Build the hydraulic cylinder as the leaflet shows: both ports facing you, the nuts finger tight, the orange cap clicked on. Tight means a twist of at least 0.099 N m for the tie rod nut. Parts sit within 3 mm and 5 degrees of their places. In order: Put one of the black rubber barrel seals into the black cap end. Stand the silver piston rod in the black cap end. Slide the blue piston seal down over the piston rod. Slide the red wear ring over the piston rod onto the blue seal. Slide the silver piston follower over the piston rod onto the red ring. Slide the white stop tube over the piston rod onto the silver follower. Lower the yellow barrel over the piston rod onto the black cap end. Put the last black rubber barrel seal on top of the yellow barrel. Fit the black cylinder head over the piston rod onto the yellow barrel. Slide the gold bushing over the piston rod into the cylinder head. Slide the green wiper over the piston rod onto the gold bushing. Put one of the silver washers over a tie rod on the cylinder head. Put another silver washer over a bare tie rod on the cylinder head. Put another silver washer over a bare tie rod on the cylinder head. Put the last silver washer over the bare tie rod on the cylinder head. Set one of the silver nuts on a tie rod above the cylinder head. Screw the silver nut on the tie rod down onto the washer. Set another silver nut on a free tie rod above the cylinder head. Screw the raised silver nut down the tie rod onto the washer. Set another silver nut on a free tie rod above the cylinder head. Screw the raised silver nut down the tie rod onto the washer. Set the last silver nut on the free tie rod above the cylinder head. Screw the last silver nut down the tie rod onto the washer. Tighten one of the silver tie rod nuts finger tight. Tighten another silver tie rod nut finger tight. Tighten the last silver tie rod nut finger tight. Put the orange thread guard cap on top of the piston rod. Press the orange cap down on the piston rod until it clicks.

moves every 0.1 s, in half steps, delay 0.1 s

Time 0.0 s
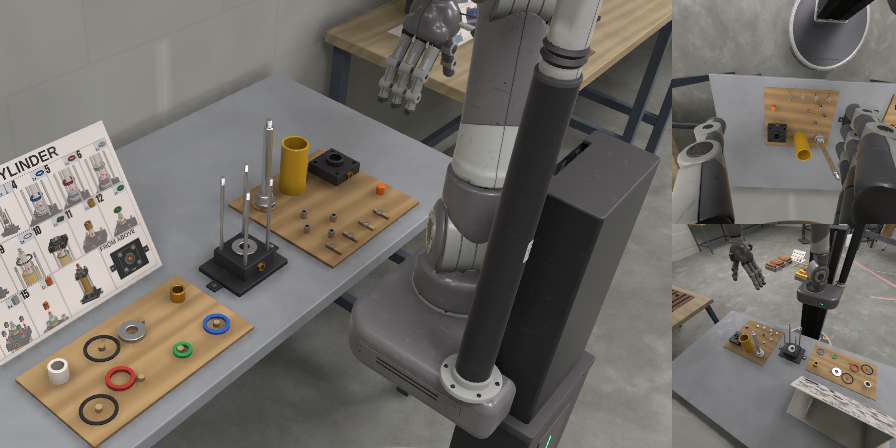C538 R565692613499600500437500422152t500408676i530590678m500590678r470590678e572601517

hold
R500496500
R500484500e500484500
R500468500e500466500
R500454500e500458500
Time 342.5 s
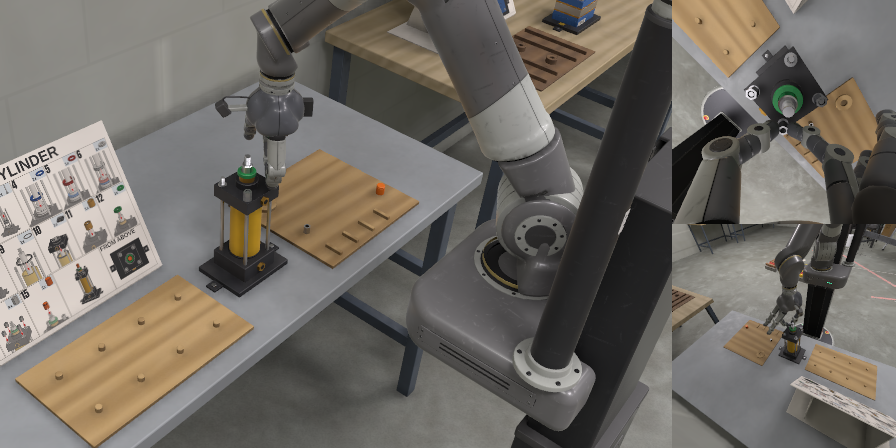C538 R494720567501600500494500600007t500482675i530617662m500513678r470617664e542590504

R501500498500606500500t500503499i500502499m500495498r500503498e471514466
R501498498500590500500t500499500i500505496m500501500r500508494
R500500500500512500500t500497500i500504497m500502500
R500500503500432500500t500496500m500503500
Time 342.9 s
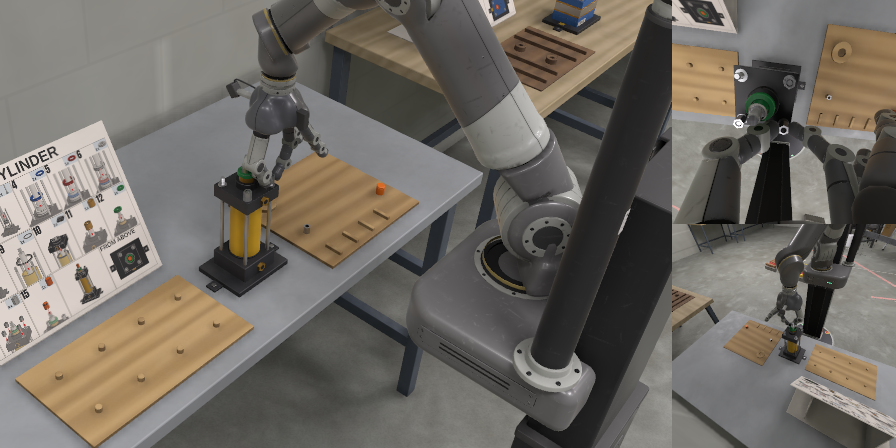C538 R494720567500600499557500582010t500481676i530619662m500515678r470617664e536593498

R500498503500400500500t500496500m500503500
R500498500500394500500t500497500
R498500499500394500500
R498500499500396500500t500504500i500505496m500495500r500505495
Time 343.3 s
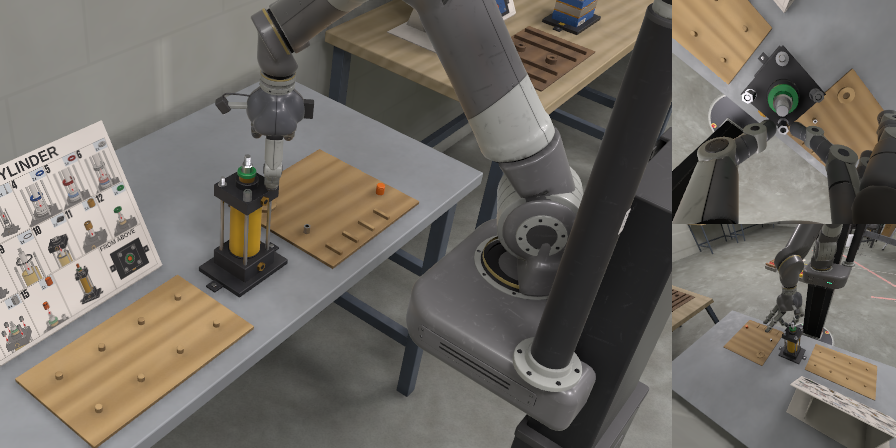C538 R494720567501600500485500599017t500477676i530620661m500518678r470620662e541591504

R500500500500396500500
R500498500500410500500m500495500
R500500500500486500500t500504500m500499499
R500500500500568500500t500502499i500499501m500494497e484506482
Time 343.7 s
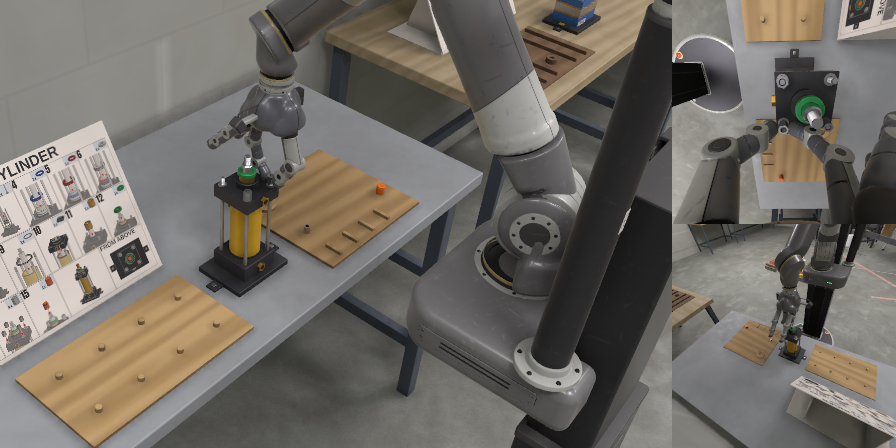C538 R494720567501600501427500568011t500480676i530625657m500515679r470624657e545589509

R500500500500602500500t500507497i500496504m500486494r500496504
R500500500500606500500t500512495i500493506m500479491r500493506
R503500500500606500500t500513495i500491508m500479491r500493506
R501500498500606500500t500510496m500485493
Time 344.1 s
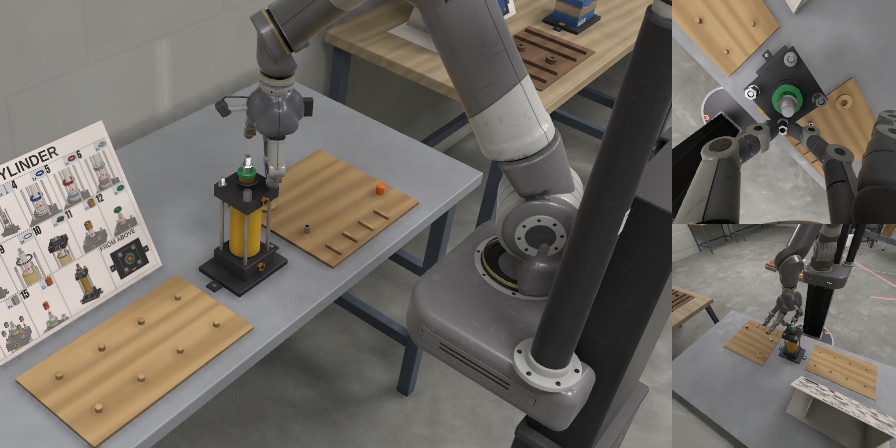C538 R494720567501600500494500600007t500482675i530619662m500512677r470620661e542591504

R501498498500604500500t500503499i500503498m500495498r500502498
R501498498500596500500t500499500i500507494m500501500r500505496e474514469
R500500500500558500500t500497500m500502500
R500500500500518500500t500497500m500503500
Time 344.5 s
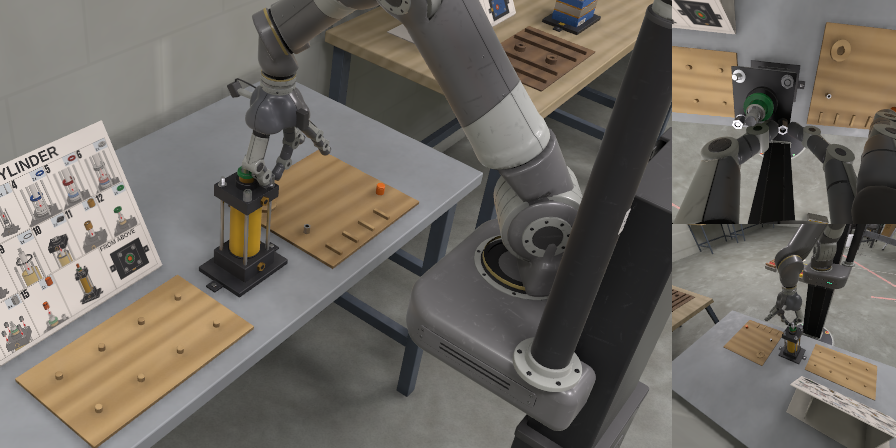C538 R494720567501600499563500578010t500480676i530619662m500514678r470621660e536593498

Rt500497500m500502500
Rt500499500m500502500
R500500500500492500500i500504496m500503500r500501499
R500500500500454500500i500505496m500503500
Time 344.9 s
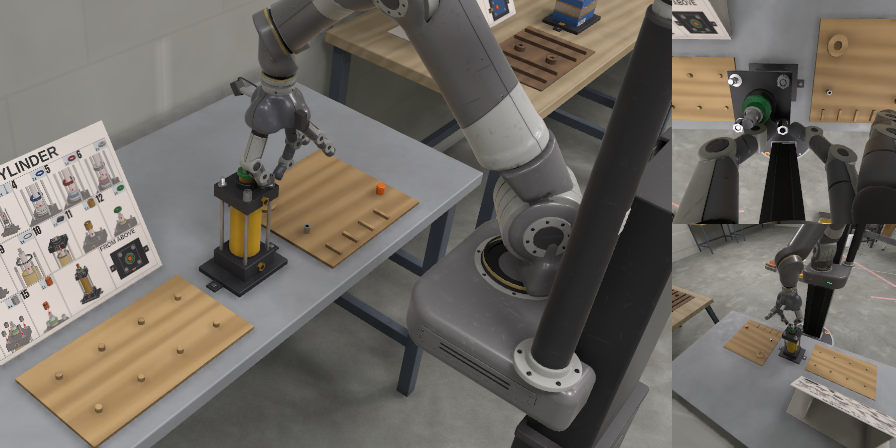C538 R494720567501600499565500576015t500478676i530620662m500517678r470623659e535594497

R499500502500414500500r500502499
R500498503500398500500
R500498500500396500500i500504496m500501500
R498500499500396500500
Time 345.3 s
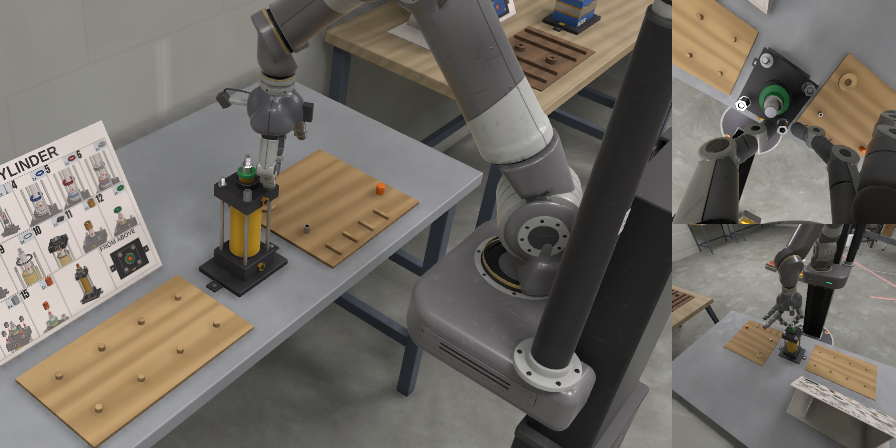C538 R494720567501600500506500600018t500478676i530622659m500520678r470624657e540591502

R498500499500396500500t500504500m500496500
R498500499500396500500i500503497r500501499
R500500500500410500500t500504500m500496500
R502500501500486500500t500499500m500495500
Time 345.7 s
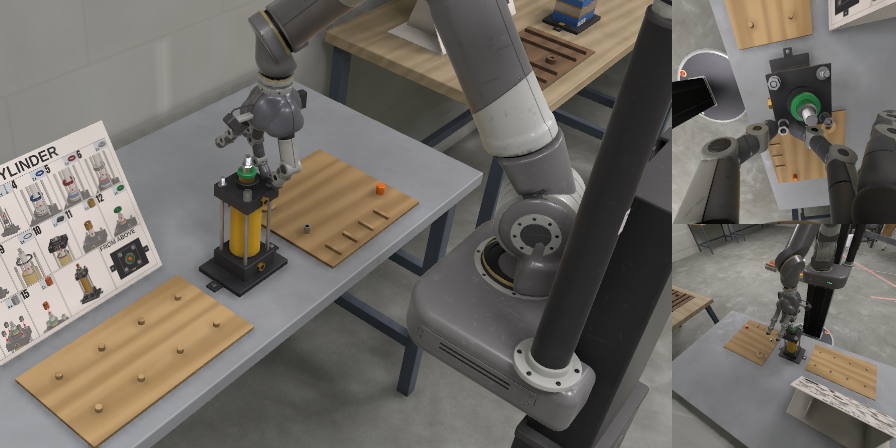C538 R494720567501600501432500573013t500480676i530621660m500517678r470623658e545589508

R502500501500568500500t500501500m500499500e484506482
R500500500500602500500t500506498i500502498m500492497r500500499
R500500500500606500500t500512496i500499501m500485493r500496503
R502500501499606502500t500514494i500495504m500480490r500493506
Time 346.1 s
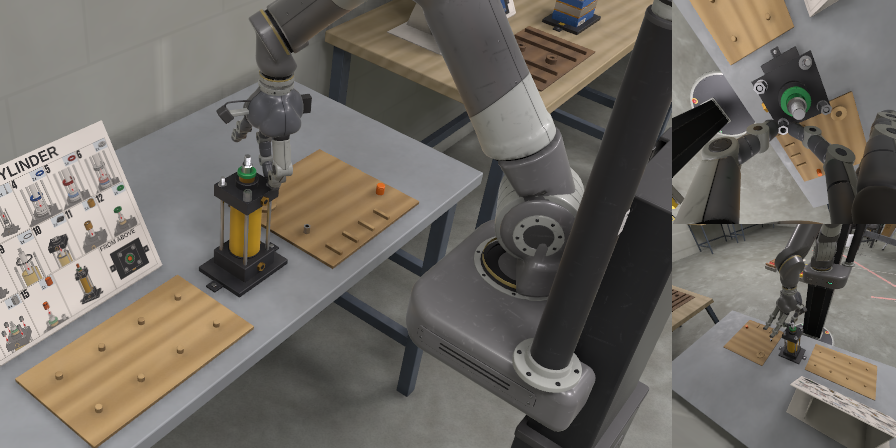C538 R494720567501600500473500596009t500482676i530620661m500514678r470621660e543590506

R502498501500606500500t500510496m500485494r500497503
R501498498500604500500t500503499i500501500m500496499r500503497e474512466
R501498498500590500500t500499500i500504497m500502500r500506495
R500498500500514500500t500497500m500503500
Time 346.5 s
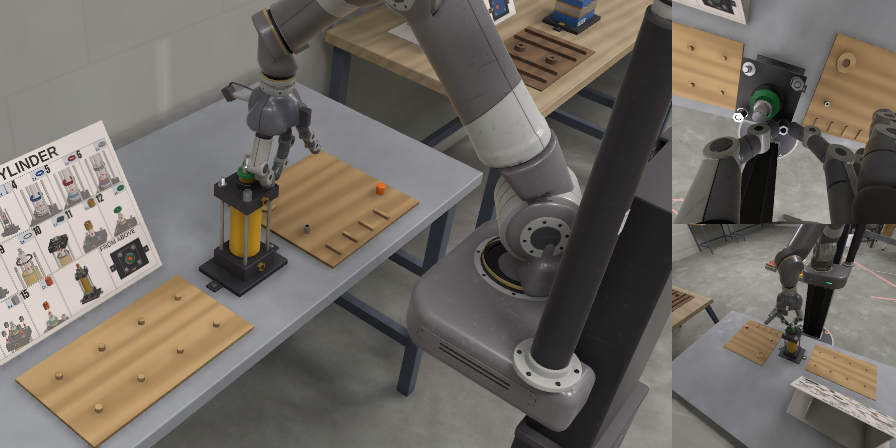C538 R494720567501600499551501586009t500482676i530618663m500514678r470614666e538593500

R500500503500432500500t500496500m500503500
R500500503500398500500m500502500
R500500500500394500500
R498500499500394500500t500499500
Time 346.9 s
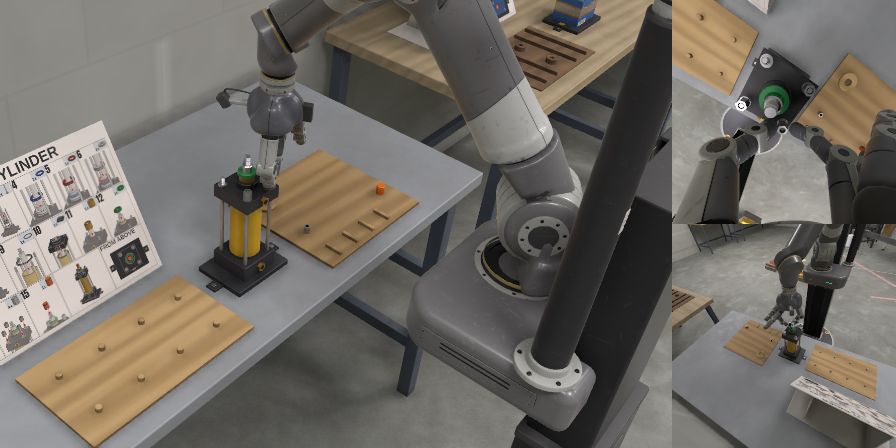C538 R494720567501600499506501600016t500478676i530620662m500518678r470618663e539592502

R498498499500396500500t500504500i500505495m500496500r500507494
R500500500500396500500t500505500
R500500500500410500500m500496500
R500500500500486500500t500500501m500496500r500502498
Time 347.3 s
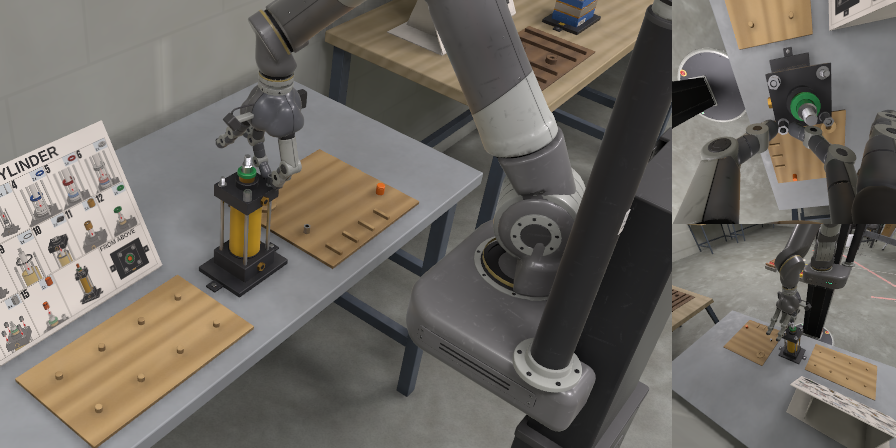C538 R494720567501600501432500573011t500481676i530620661m500515678r470624658e545590508

R500500500500568500500t500504498i500504497m500493497r500499500
R500500500500602500500t500510496i500500499m500485494r500496504e477508474
R502500501500606500500t500515493i500495504m500480490r500493506
R503500500500604500500t500514494i500492506r500492506
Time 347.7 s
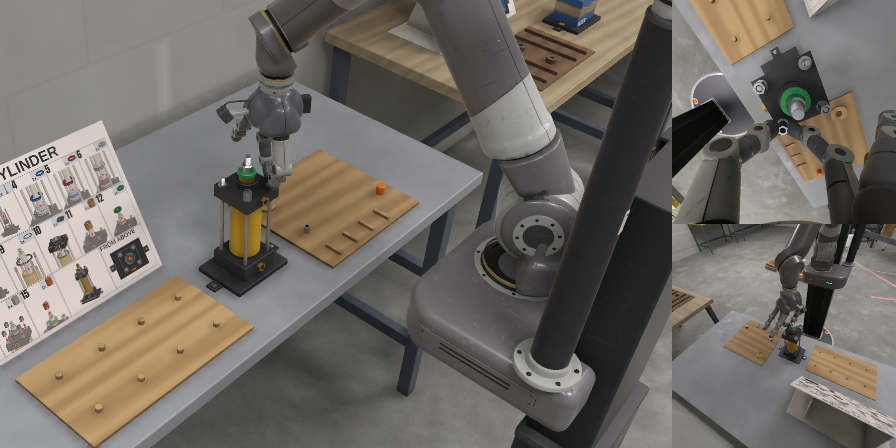C538 R494720567501600500473500596008t500482676i530620661m500513677r470622659e543590506

R503498500500604500500t500511496i500495504m500485494r500496503
R501498498500606500500t500503499i500501499m500495498r500503498
R501498498500590500500t500499500i500505496m500501500r500506495
R500500500500512500500t500497500m500502500e493502492
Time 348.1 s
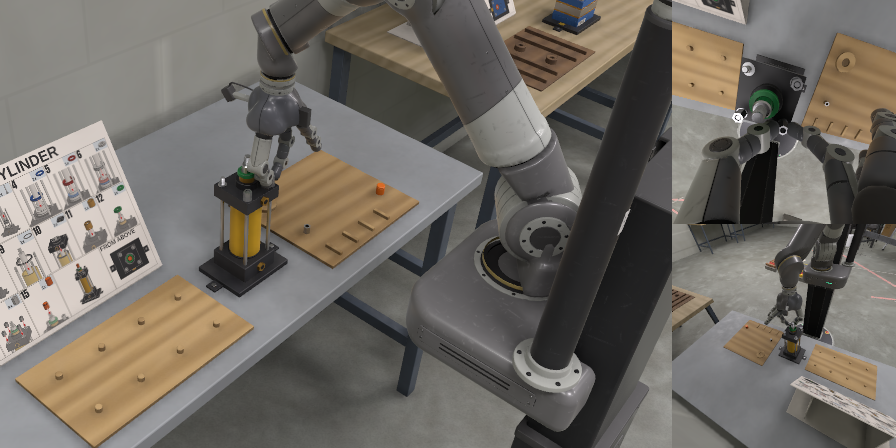C538 R494720567501600499551500586009t500482676i530616664m500514678r470620662e538592500

R499500502500432500500t500496500m500503500r500501499
R499500502500400500500r500503498
R500500500500394500500t500499500m500502500r500503498
R498500499500394500500i500502498m500503500r500504496
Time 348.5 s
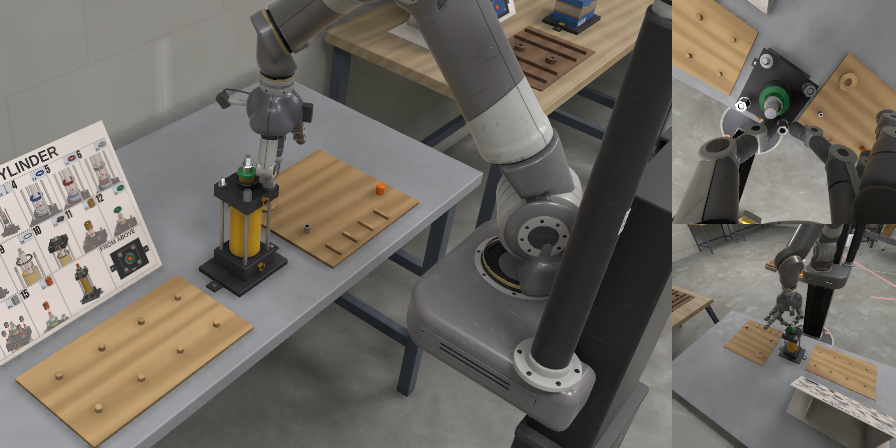C538 R494720567501600500506500600015t500478676i530619661m500517678r470620661e539592502

R500498500500396500500t500504500i500505495m500496500r500504496
R500498500500396500500t500505500i500505496
R500500500499410502500
R500500500500488500500t500501500m500499500
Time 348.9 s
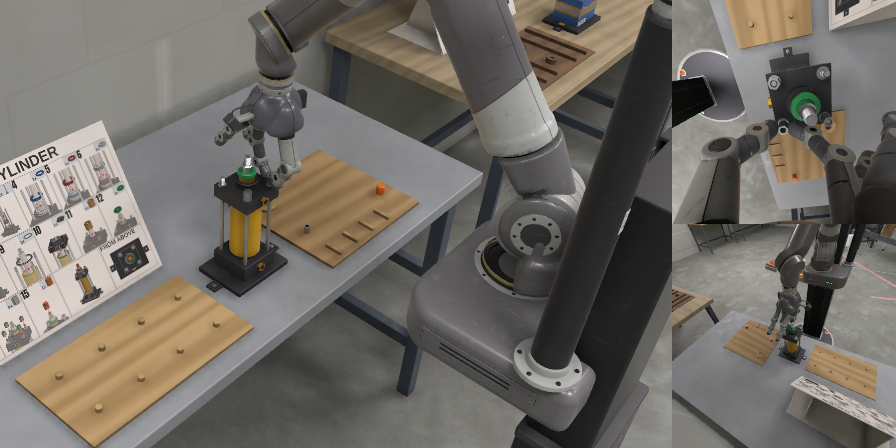C538 R494720567501600501432500573011t500481676i530625657m500515678r470620662e545589508

R500500500500568500500t500505498i500498502m500492497r500504497e482506481
R500500500500600500500t500510496i500494505m500484493r500499500
R500500500500606500500t500514494i500491507m500479490r500495504
R502500501500606500500i500492506r500492506
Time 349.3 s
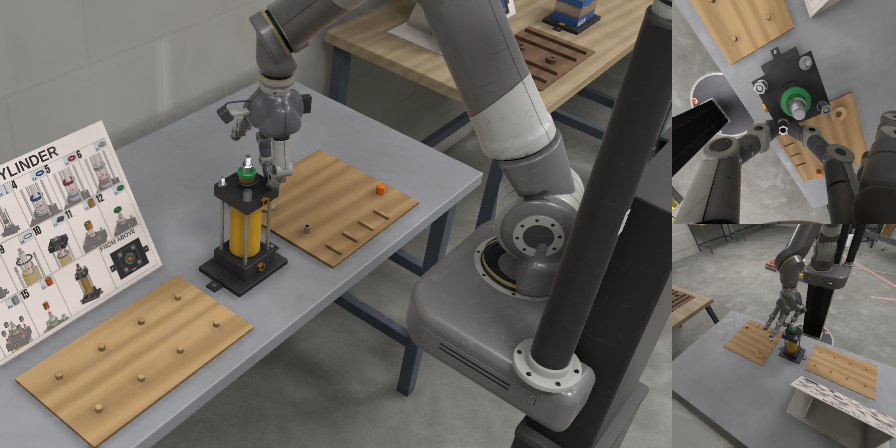C538 R494720567501600500473500596008t500482675i530621660m500513677r470620661e543590506

R503500500500606500500t500510496i500496503m500485494r500495504
R501500498500604500500t500503499i500502499m500495498r500501499
R501498498500596500500t500499500i500505496m500501500r500505496
R500498500500560500500t500497500i500504497m500502500
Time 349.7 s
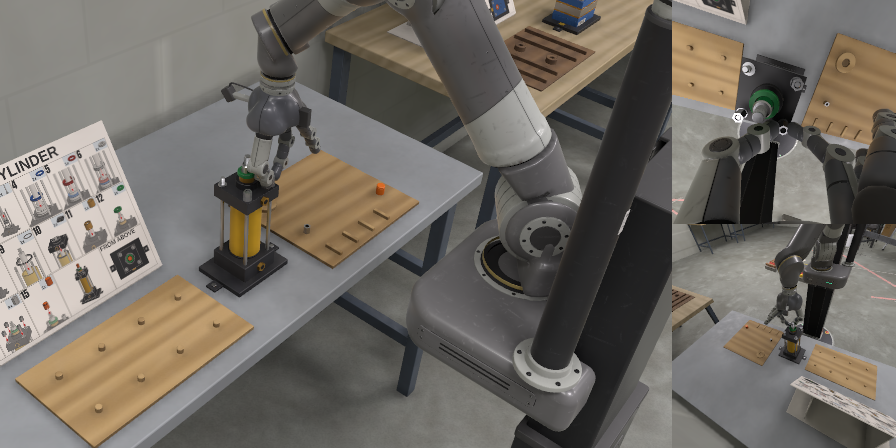C538 R494720567501600499552500586008t500482675i530618663m500514678r470616665e538592500

R500500500t500497500m500503500
R502500501t500497500i500503497
Rt500499500i500502499m500502500
R500500500500492500500t500499500i500503497m500503500r500502498
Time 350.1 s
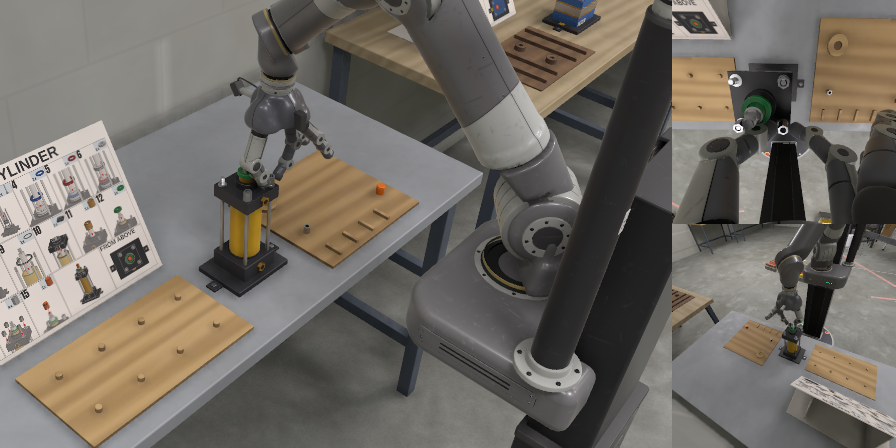C538 R494720567501600499566500575015t500479676i530619662m500517678r470619662e536593498

R500500500500454500500i500504496r500504497
R500500503500414500500i500504496r500504496e518490519
R499500502500398500500r500503497
R498500499500396500500i500502498m500501500r500501499
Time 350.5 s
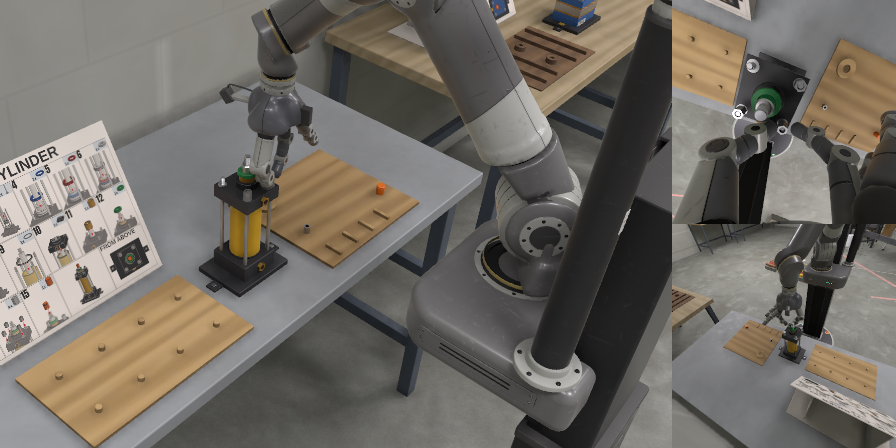C538 R494720568501600500526500597018t500478676i530623658m500519678r470622659e538592501

R498498499500394500500r500505496
R500498500500396500500t500504500m500497500r500505496
R500500500500396500500m500496500
R498500499500410500500t500504500m500496500
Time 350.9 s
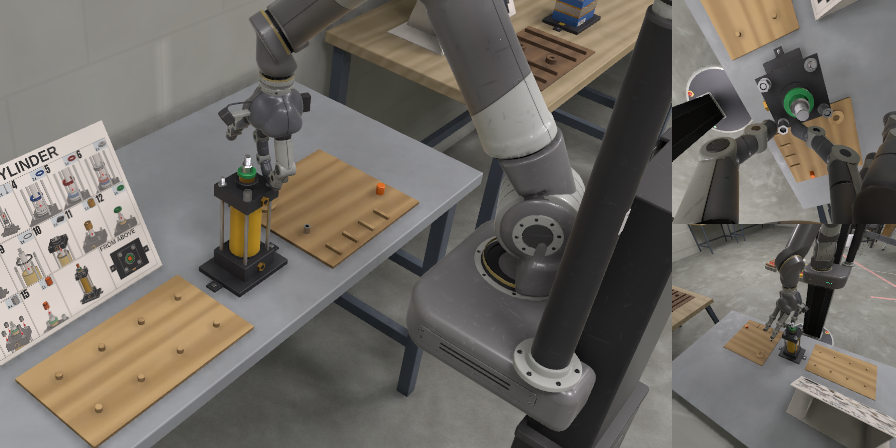C538 R494720567501600501447500585016t500479676i530624657m500519678r470625657e543590507

R500500500500486500500t500499500m500496500
R502500501500568500500t500499500m500496500
R500500500500602500500t500501500m500499500e476508476
R500500500499606502500t500507498i500498502m500492497r500499500
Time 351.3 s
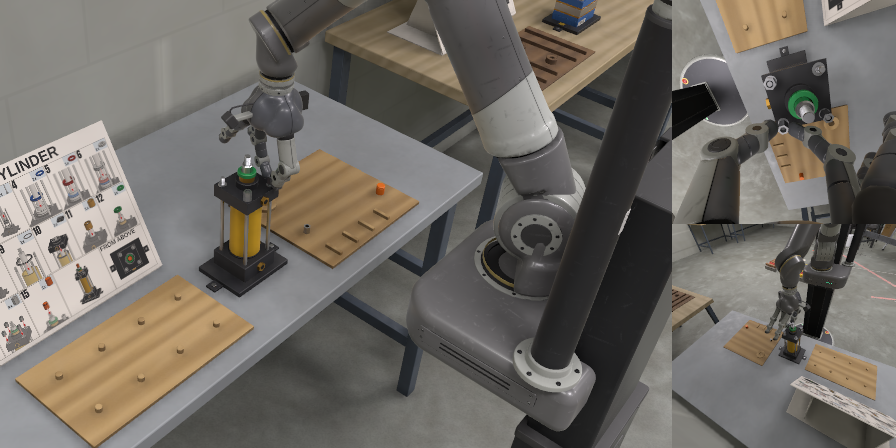C538 R494720567501600501454500589012t500480676i530624657m500515678r470623658e545590508

R503500500499604502500t500512496i500495504m500485493r500496503
R503500500500606500500t500510496r500496503
R502500501500606500500t500502499i500500499m500496499r500503498
R502500501500588500500t500497500i500504497m500502501r500508494
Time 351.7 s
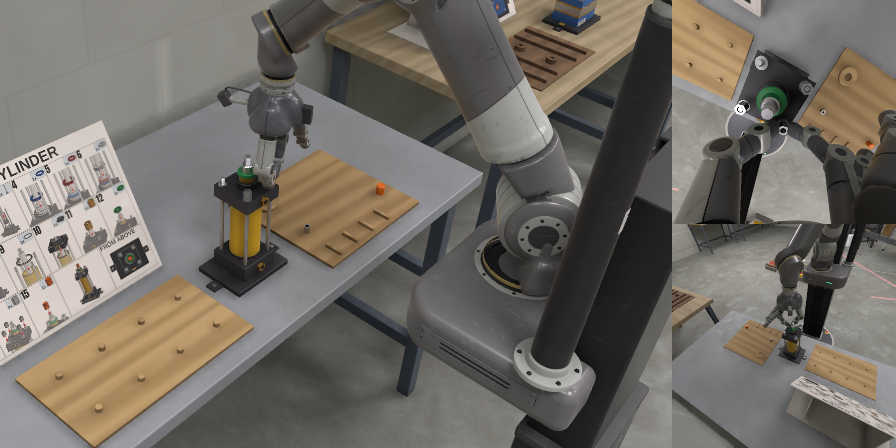C538 R494720567501600499535500594008t500482675i530620660m500514677r470615665e539591502

R502500501500512500500t500496501m500504501
R500500500500434500500t500496500m500505500e513494513
R500500500500400500500
R498500499500394500500t500499500m500503500r500502499
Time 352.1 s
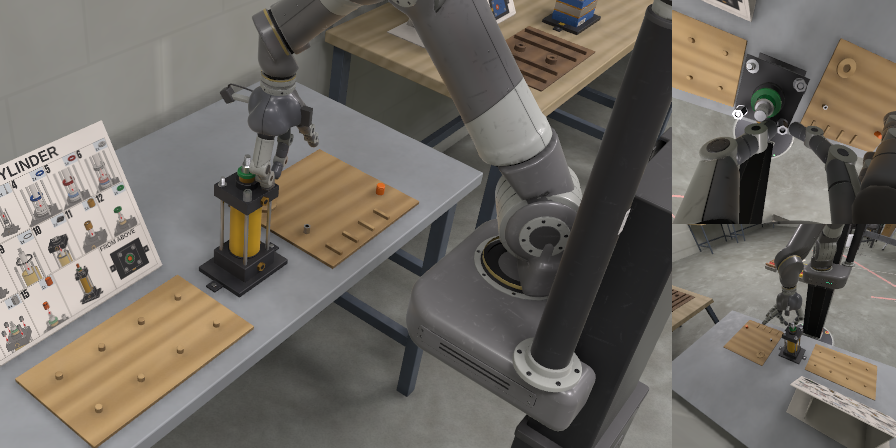C538 R494720567501600499527500596016t500478676i530625657m500518678r470623659e538592501

R497498500500394500500
R499498502500394500500t500504500m500496500r500501499
R500500500500396500500t500505500
R498500499500412500500t500505500m500495500
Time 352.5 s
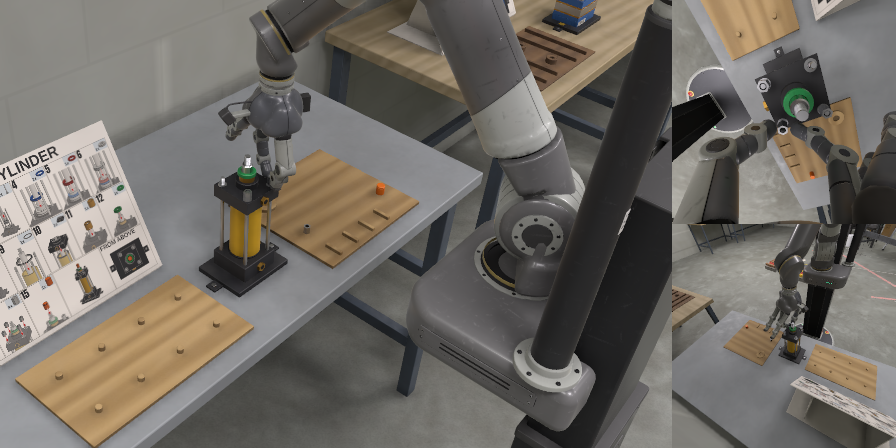C538 R494720567501600500447500585015t500479676i530625657m500518678r470623659e544590507

R500500500500488500500t500505500m500495500
R502500501500566500500t500500499m500499500
R500500500500600500500t500506498i500498502m500493497r500502498
R500500500500606500500t500511495i500493506m500485493r500498502e474508471
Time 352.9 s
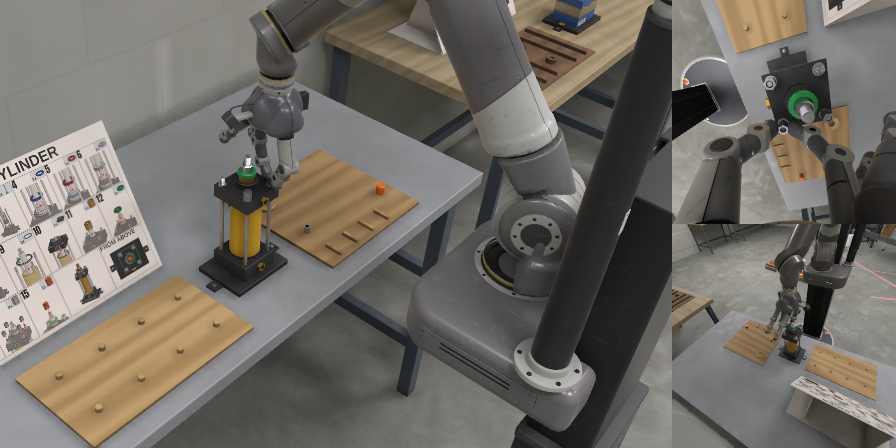C538 R494720567501600500454500589010t500481676i530625657m500515678r470622660e545590508

R502500501500606500500t500515494i500493506m500479490r500494505
R500500500500606500500t500511496i500496504m500485494
R502500501500604500500t500503499i500502498m500495498r500501499
R502498501500588500500t500498500i500505496m500502500r500505496
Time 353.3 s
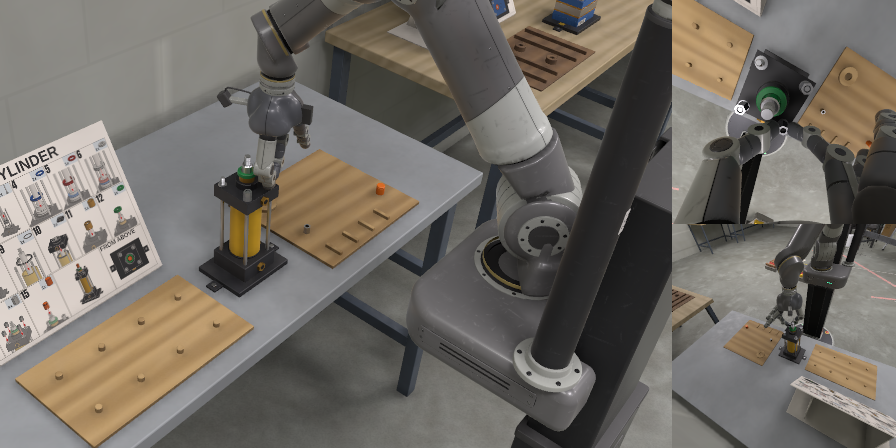C538 R494720567501600499535500594007t500482676i530619662m500513677r470616665e539592502

R500500500500514500500t500497500m500503500
R499500502500434500500t500496500m500504500
R500498503500400500500m500503500
R500500500500394500500t500498500m500503500r500502499
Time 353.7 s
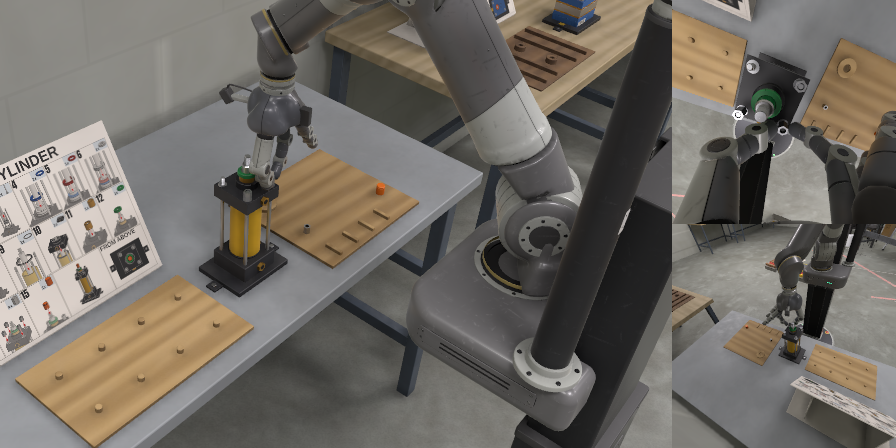C538 R494720568501600499527500596015t500478676i530624658m500517678r470621661e538592501

R498500499500394500500
R498500499500394500500t500505500i500501499m500496500r500504496e518494519
R500498500500396500500m500496500
R501498498500410500500t500505500m500496500
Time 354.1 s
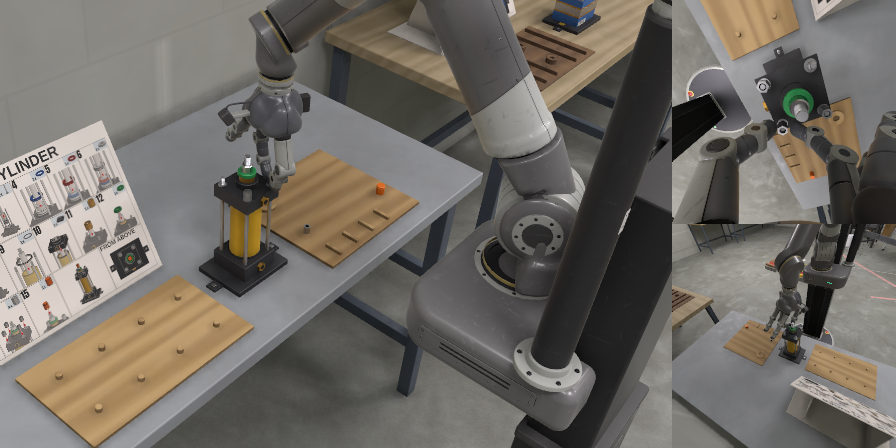C538 R494720567501600500447500585014t500479676i530624658m500517678r470622660e543590507

R500500500500486500500t500501500m500496500
R500502500500568500500t500503499m500497499
R500500500500602500500t500508497i500499501m500489496r500501499
R502500501500606500500t500513495i500495504m500483492r500497502
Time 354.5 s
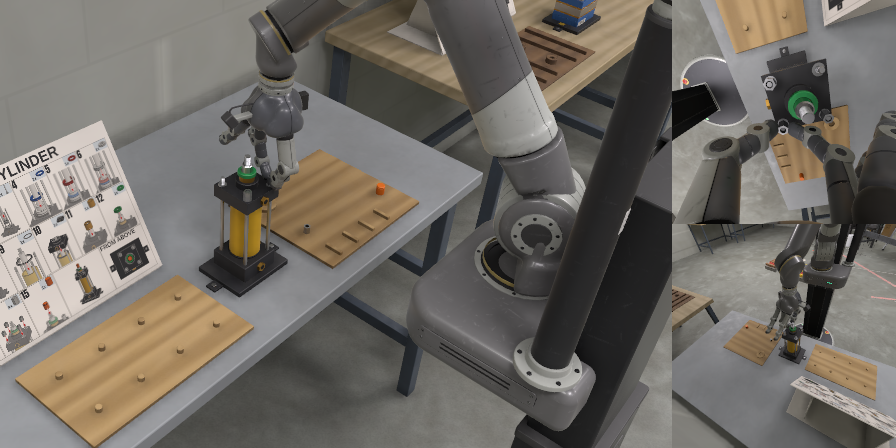C538 R494720567501600501454500589010t500481676i530623659m500515678r470621660e544590508

R502500501500604500500t500515494i500491507m500480491r500494505
R502500501500606500500t500511496i500494505m500485494e474510469
R503500500500606500500t500503499i500502498m500495499r500503498
R501498498500596500500t500499500i500506495m500501500r500506495
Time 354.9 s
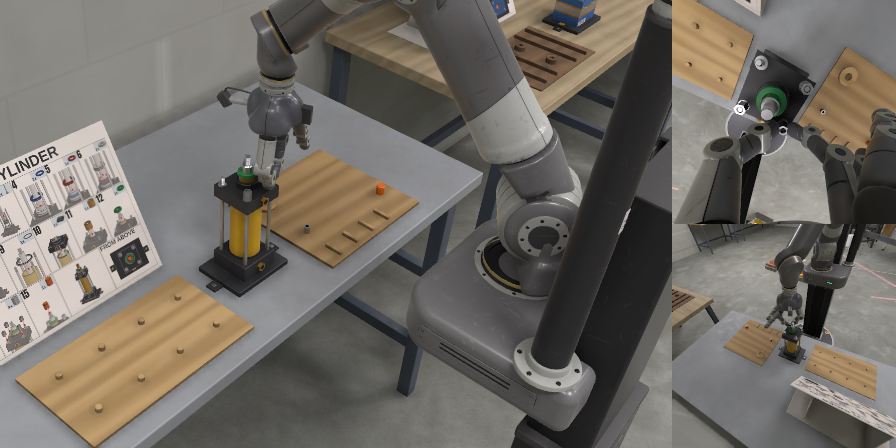C538 R494720567501600499535500594007t500482676i530616664m500513677r470614666e539592502

R502500501500558500500t500497500m500502500
R500500500t500496500m500503500
R500500500500502500500m500504500
Rm500503500
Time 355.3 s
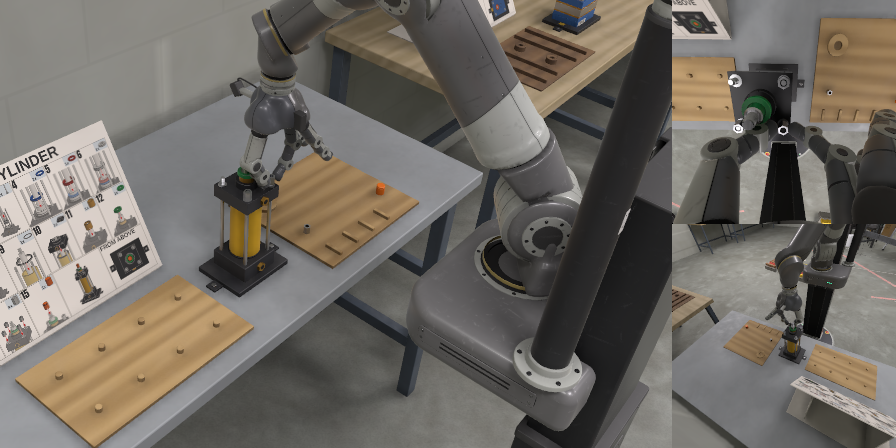C538 R494720567501600499566500575014t500479676i530619662m500516678r470616664e536593498

Ri500505496m500503500r500506495
hold
R500500500500478500500i500505496r500505495
R499500502500436500500r500504496
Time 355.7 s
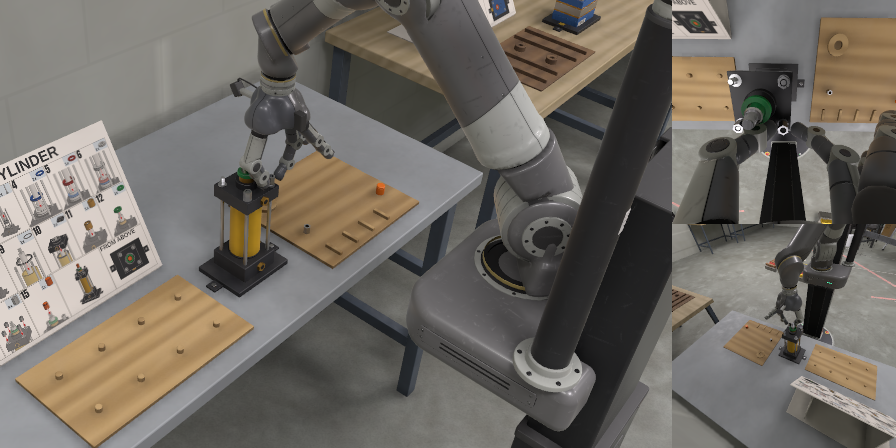C538 R494720567501600499564500577018t500478676i530623659m500520678r470621660e536593498

R499498502500406500500r500504496
R500498500500396500500i500502498r500505496
R500500500500396500500
R500500500500396500500r500504496
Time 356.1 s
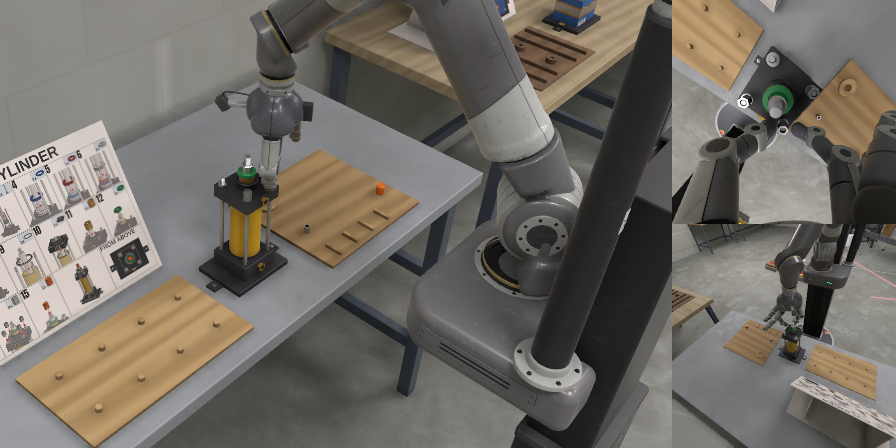C538 R494720567501600500497500600019t500478676i530623659m500520678r470622659e540591504

R498500499500396500500t500506500i500502498m500495500
R498498499499396502500r500501499e516494518
R500498500499436502500t500506500m500495500
R502500501500522500500t500500499m500495500
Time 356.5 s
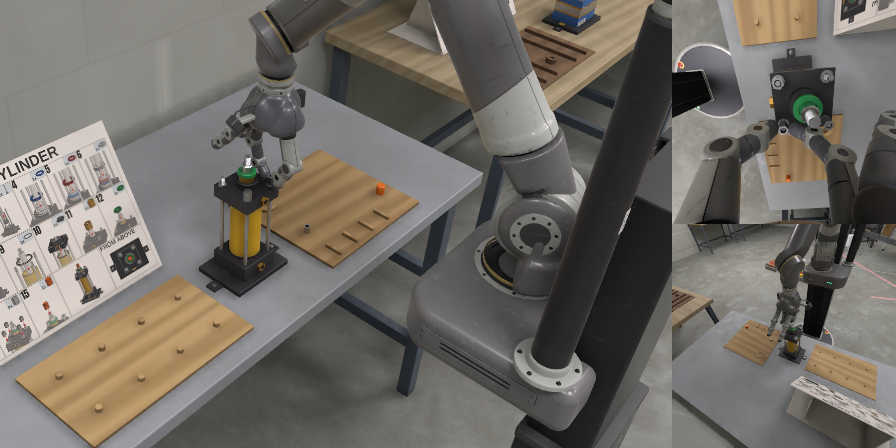C538 R494720567501600500428500570012t500481677i530622659m500516678r470625657e545589509

R502502501500586500500t500504498m500496498
R500502500500604500500t500509496i500499500m500489495r500495505
R500500500500606500500t500515494i500496504m500482491r500493506
R502498501500606500500t500515494i500493506m500480491r500493506
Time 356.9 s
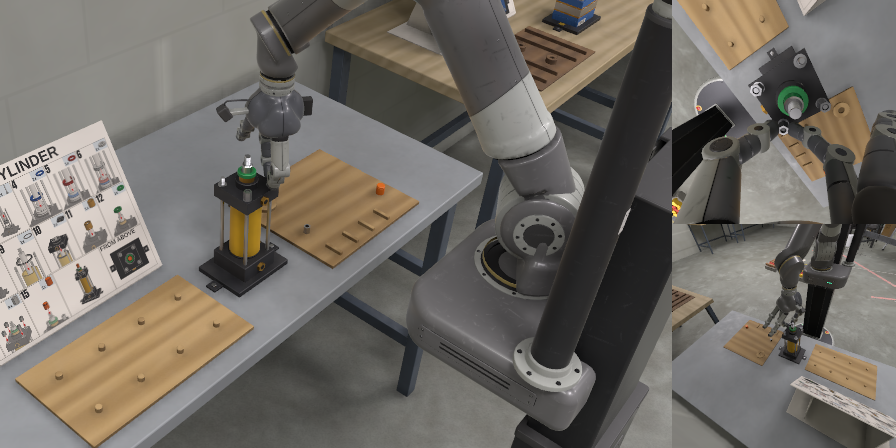C538 R494720567501600500481500598008t500482676i530619662m500514677r470623659e543590506

R503498500500606500500t500508497i500498501m500489496r500498501
R503498500500604500500t500500499i500503497m500499500r500504496
R502498501500562500500t500498500i500505496m500502500
R502500501500478500500t500497500m500503500
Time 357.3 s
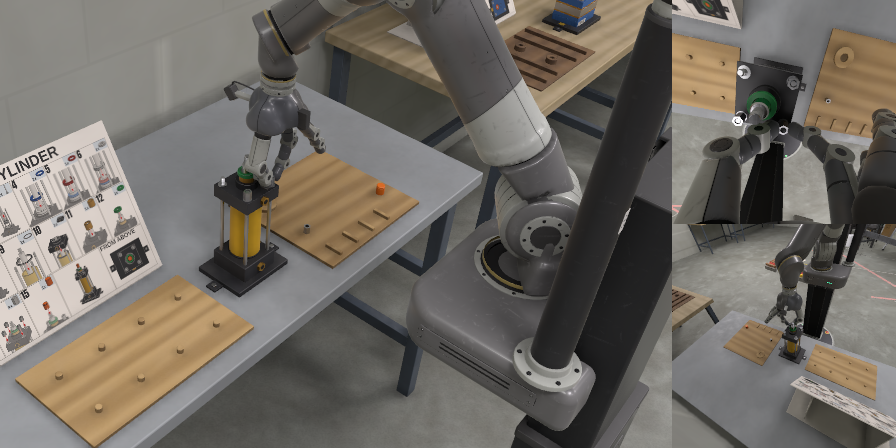C538 R494720567500600499556500583009t500481676i530617663m500514678r470620660e538592500

R499500502500416500500t500497500m500504500r500502499
R499500502500394500500e520492524
R498500499500392500500t500498500
R498498499500394500500
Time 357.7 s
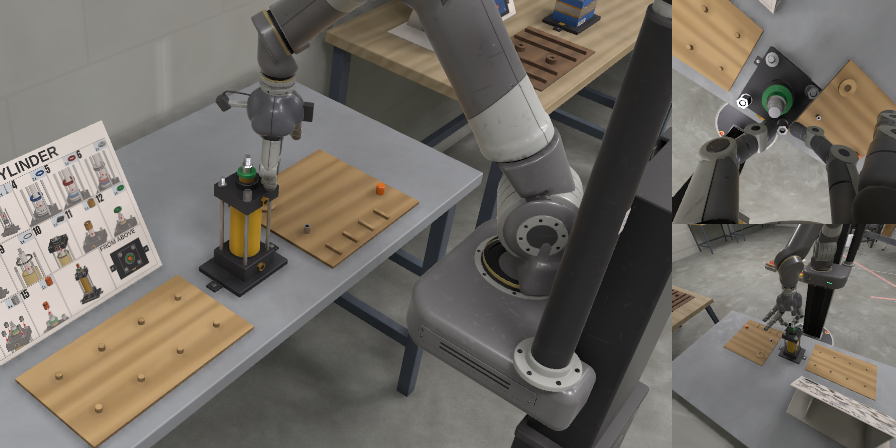C538 R494720567501600500497500600017t500478676i530620661m500518678r470624658e540591503

R500498500500396500500t500505500i500504496m500496500r500501499
R500500500500396500500t500505500
R500500500500438500500t500505500m500496500
R500500500500524500500t500500499m500495500
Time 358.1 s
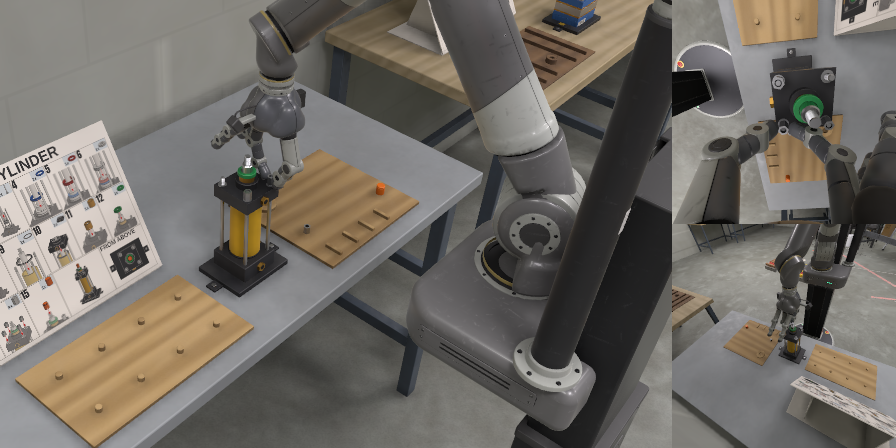C538 R494720567501600501428500569012t500481676i530623658m500516678r470623658e545589509

R500500500500586500500t500505498i500499501m500493497r500500499
R500500500500604500500t500510496i500494505m500486494r500497503
R502500501500606500500t500515494i500493506m500480490r500494505e476510473
R502500501500604500500i500492506r500492506
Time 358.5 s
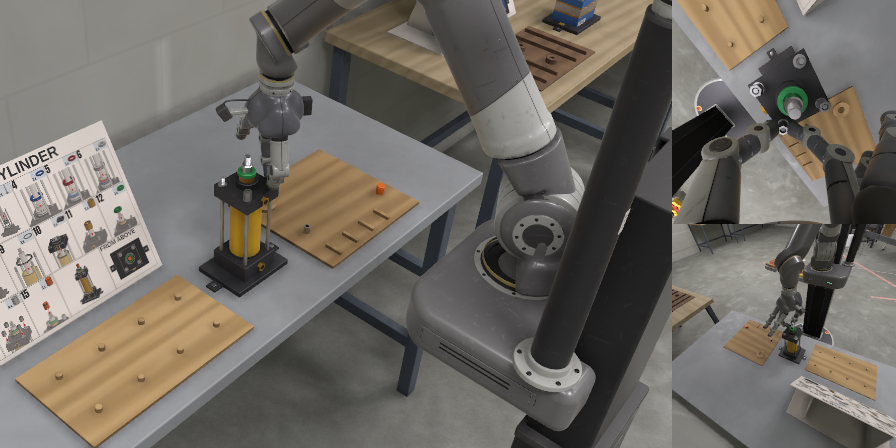C538 R494720567501600500482500598008t500482675i530621660m500513677r470620661e543590506

R502498501500604500500t500507497i500498501m500490496r500497502
R503498500500604500500t500501500i500504497m500499500r500503497
R502500501500564500500t500498500m500502500r500504497
R500500500500478500500t500497500i500504497m500503500r500502499
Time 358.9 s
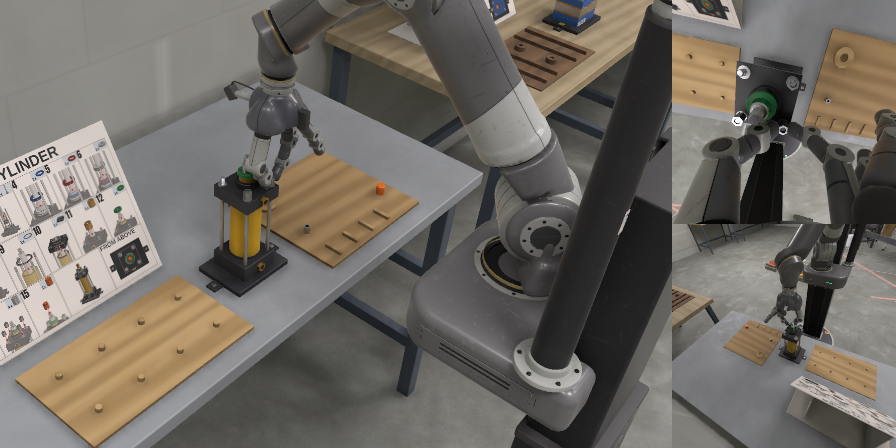C538 R494720567501600499556500583009t500481676i530620661m500514678r470617663e538592500

R499500502500414500500t500496500m500503500
R499500502500394500500t500497500r500501499
R498500499500394500500
R498498499500396500500
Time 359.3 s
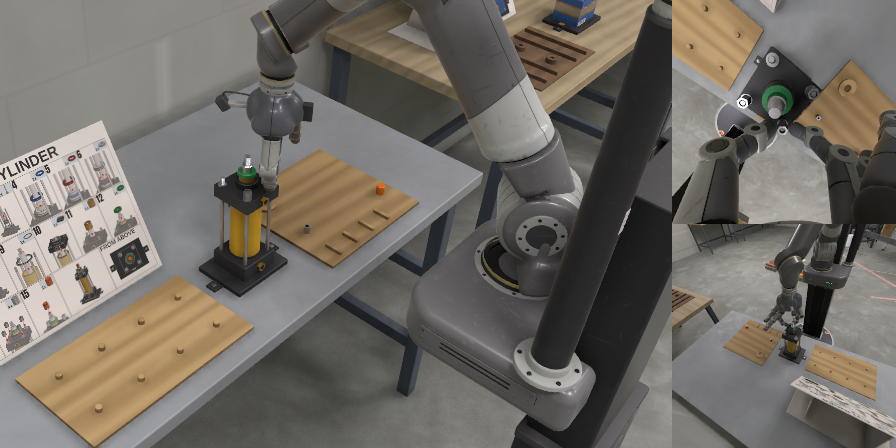C538 R494720567501600500497500600016t500478676i530622659m500517678r470618663e541591504

R500498500500396500500t500505500i500503498m500496500r500508493
R500500500500396500500r500508493e515494517
R501500498500436500500m500495500
R500500500500522500500t500501500m500499500
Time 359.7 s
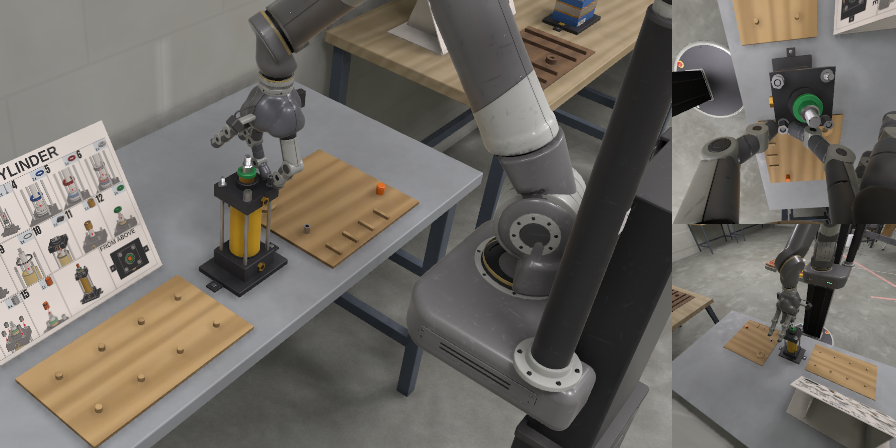C538 R494720567501600501428500569011t500480676i530625657m500515678r470621660e545589509

R500500500500586500500t500504498i500498501m500492497r500502498
R500502500500604500500t500510496i500495505m500484493r500499501
R500500500500606500500t500514494i500493506m500479490r500495504
R503500500500606500500i500492506r500492506
